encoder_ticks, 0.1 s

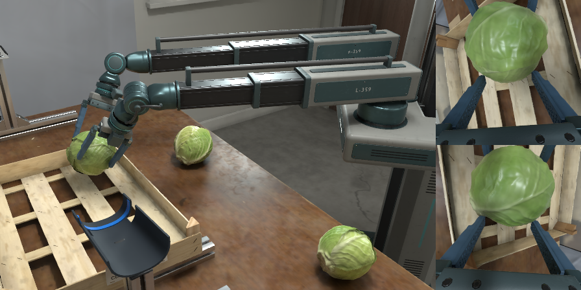R joints -25 224 237 25 -66 71, 882 319 122, 20 52 -83, 73 48 48, 80. L joints 22 110 170 16 -59 92, 819 419 123, 56 -2 -83, -73 -48 -49, 80. Torso joints 592. Camera 309 1359 752, 15 -85 -50, -98 -19 1
1763,224,237,2330,1297,2859,80,2296,110,170,2225,1378,3095,80,592

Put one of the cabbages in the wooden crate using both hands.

1762,224,236,2359,1305,2857,80,2294,109,169,2247,1382,3076,80,565
